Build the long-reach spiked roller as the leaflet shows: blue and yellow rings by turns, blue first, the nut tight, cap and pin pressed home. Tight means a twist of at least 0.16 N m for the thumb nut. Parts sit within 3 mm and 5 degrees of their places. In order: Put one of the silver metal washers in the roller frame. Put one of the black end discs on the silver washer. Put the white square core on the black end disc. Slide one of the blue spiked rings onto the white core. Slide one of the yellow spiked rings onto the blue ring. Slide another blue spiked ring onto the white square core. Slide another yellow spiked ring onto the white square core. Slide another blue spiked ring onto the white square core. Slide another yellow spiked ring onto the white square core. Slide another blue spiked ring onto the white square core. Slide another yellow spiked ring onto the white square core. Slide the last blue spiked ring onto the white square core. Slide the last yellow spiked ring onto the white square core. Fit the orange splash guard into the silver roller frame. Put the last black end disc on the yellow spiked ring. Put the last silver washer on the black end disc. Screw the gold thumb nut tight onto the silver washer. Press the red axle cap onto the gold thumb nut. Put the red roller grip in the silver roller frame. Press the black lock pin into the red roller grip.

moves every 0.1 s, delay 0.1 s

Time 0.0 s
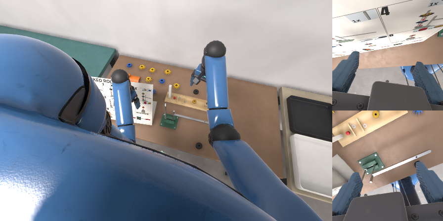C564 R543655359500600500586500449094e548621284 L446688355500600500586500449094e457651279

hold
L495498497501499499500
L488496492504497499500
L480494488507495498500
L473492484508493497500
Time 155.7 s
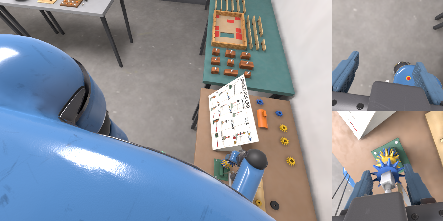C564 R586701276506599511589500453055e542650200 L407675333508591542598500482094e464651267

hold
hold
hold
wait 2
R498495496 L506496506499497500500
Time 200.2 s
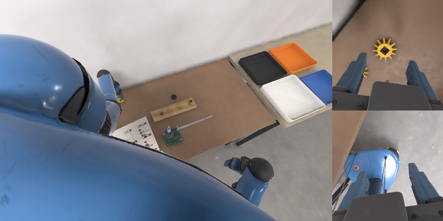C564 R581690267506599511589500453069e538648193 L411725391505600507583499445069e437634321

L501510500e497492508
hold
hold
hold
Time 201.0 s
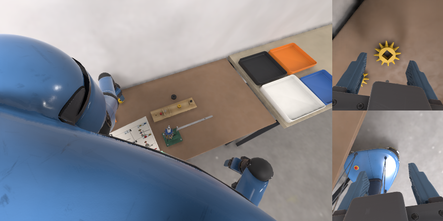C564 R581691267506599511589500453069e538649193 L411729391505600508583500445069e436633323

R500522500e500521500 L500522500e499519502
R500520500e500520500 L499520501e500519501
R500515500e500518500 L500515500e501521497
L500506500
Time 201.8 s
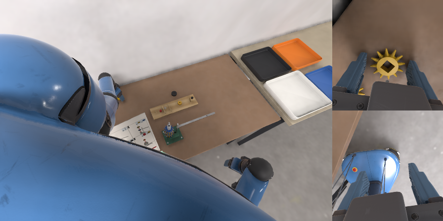C564 R581691267506599511589500453069e538648193 L411729391505600507583500445069e436632323

L500500500500500500494
hold
hold
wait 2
L500500500500500500494
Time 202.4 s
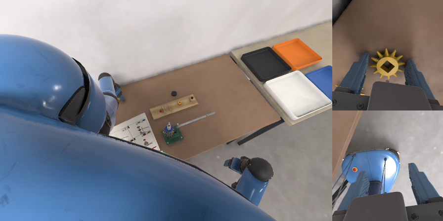C564 R581691267506599511589500453069e538648193 L411729391505600507583500445063e436632323

hold
L500500500500500500494
hold
hold
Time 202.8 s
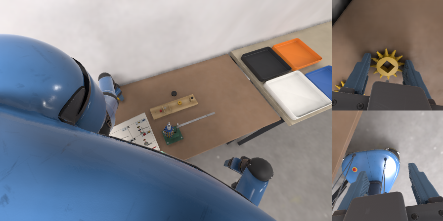C564 R581691267506599511589500453069e538648193 L411729391505600507583500445055e436632323

hold
L500500500500500500494
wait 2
R500498500 L500497500
R500491500e500492500 L500491500e501493498
R500483500e500483500 L500483499e501484499
R500478500e500479500 L500477500e501480498
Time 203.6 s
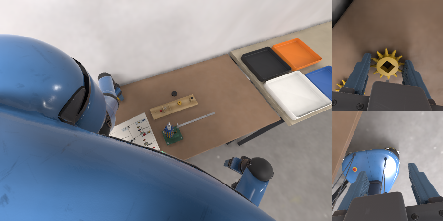C564 R581690267506599511589500453069e538646192 L411729391505600508583500445055e436631322

R500478499e500480500 L500478499e501482498
R500482499e500481500 L500482500e500480501
R500489500e499484499 L500489500e499482503
hold
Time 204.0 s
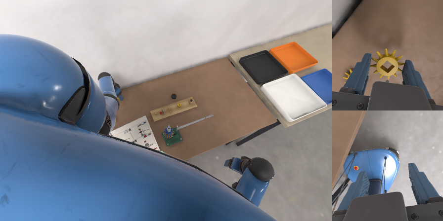C564 R581690267506599511589500453069e538647193 L411729392505600508583500445055e436631323

hold
hold
hold
hold
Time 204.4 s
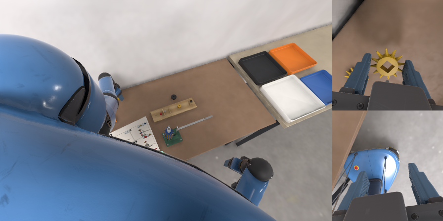C564 R581691267506599511589500453069e538647192 L411729391505600507583500445055e436632323

L508491498
L517481495501501500500
L524473492
L529467491
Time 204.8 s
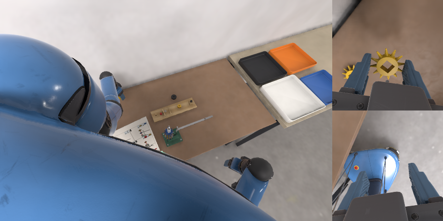C564 R581691267506599511589500453069e538648192 L418722389505600509583501444055e442639313

L531465491500500499500
L531465491
L531465491501501499500
L531466491
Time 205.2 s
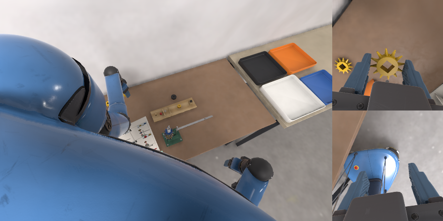C564 R581691267506599511589500453069e538648193 L431706386505599510583501444055e450645303

R500500500 L531467491500501499500
L532469490500501498500
L535473487501501498500
L537478482501502499500
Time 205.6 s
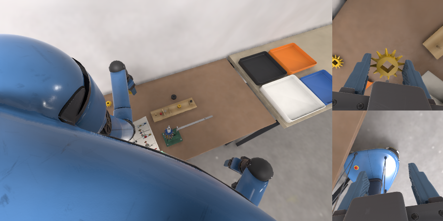C564 R581691267506599511589500453069e538648192 L445693381507599511582501443055e454648297

L538483479500502499500
L539486477500502499500
L540488477501503498500
L540489477501503498500
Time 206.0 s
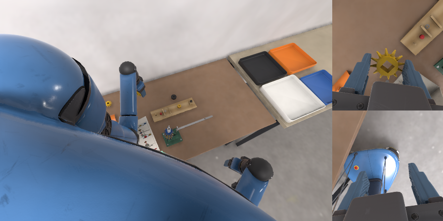C564 R581691267506599511589500453069e538648193 L463686371508599512580501440055e458650287

L540488476500503499500
L539487476500503499500
L538488476501503498500
L537489475
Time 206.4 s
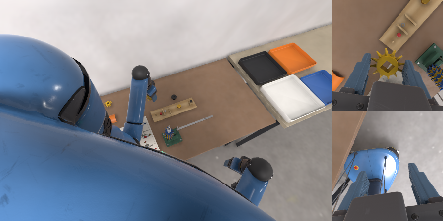C564 R581691267506599511589500453069e538648193 L480681361510599513577501436055e460651280

L532491470500502499500
L527494465
L522496460
L518498457
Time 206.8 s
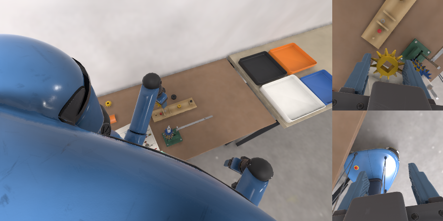C564 R581691267506599511589500453069e538648192 L492678346511598514576501435055e458652270

L516499456
L515499456
L514499459
L513501464
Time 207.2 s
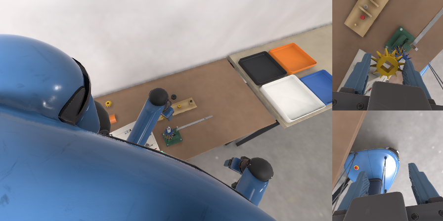C564 R581691267506599511589500453069e538648193 L499677327511598514576501435055e450650259

L511502472
L508501480
L504502490
L501504497
